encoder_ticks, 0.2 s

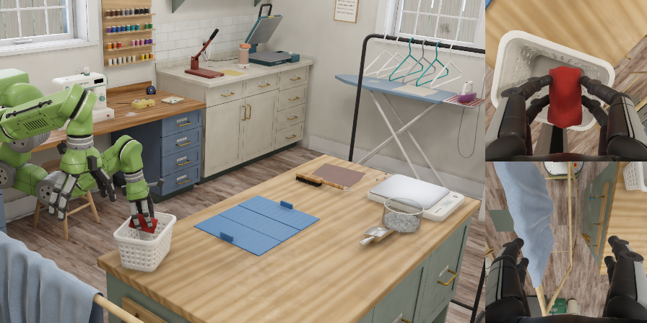R joints -21 119 -13 6 120 148 51, 637 17 1314, -1 0 -100, 0 100 0, 126, tips 18 -74 147, 18 74 147, -18 74 147, -18 -74 147. L joints 29 -30 93 66 111 158 -146, 428 393 1052, 19 11 -98, 67 -74 5, 41, tips 18 29 147, 18 -29 147, -18 -31 147, -18 30 147. Torso joints 736. Camera 1706 -711 1924, -58 73 -36, 77 64 5
1809,3401,1902,2120,3412,3730,2628,126,18,-74,147,18,74,147,-18,74,147,-18,-74,147,2382,1702,3110,2804,3315,3844,389,41,18,29,147,18,-29,147,-18,-31,147,-18,30,147,736

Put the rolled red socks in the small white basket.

1808,3400,1902,2122,3411,3732,2627,126,18,-74,147,18,74,147,-18,74,147,-18,-74,147,2404,1714,3090,2768,3325,3834,371,38,18,27,147,18,-27,146,-18,-27,146,-18,27,147,736
